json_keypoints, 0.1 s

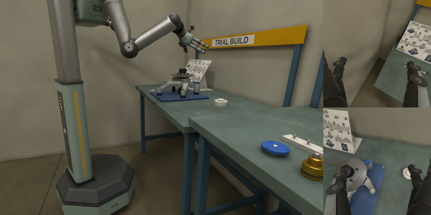R 568 -404 1116, 76 -3 -65, -5 -100 -1, 126, tips 0 -76 145, 23 103 129, 0 74 146, -23 102 129. L 613 397 1202, 85 4 -53, 5 -100 0, 126, tips 0 76 145, 23 -102 129, 0 -74 147, -23 -101 131. Base. Camera -411 -1226 1088, 63 73 -28, 76 -65 1
{"right": {"points": [477.0, -400.1, 1193.5, 572.0, -330.9, 1116.5, 564.9, -476.8, 1115.3], "thumb": [0.0, -75.9, 145.0], "index": [23.0, 102.5, 129.1], "middle": [0.0, 74.3, 146.4], "ring": [-23.0, 102.5, 129.2]}, "left": {"points": [510.8, 392.4, 1265.1, 616.4, 324.5, 1202.0, 608.8, 470.4, 1201.5], "thumb": [0.0, 75.6, 145.3], "index": [23.0, -102.4, 129.3], "middle": [0.0, -74.1, 146.8], "ring": [-23.0, -100.8, 130.9]}, "base": [0.0, 0.0, 0.000]}

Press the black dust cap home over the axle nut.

{"done": true}
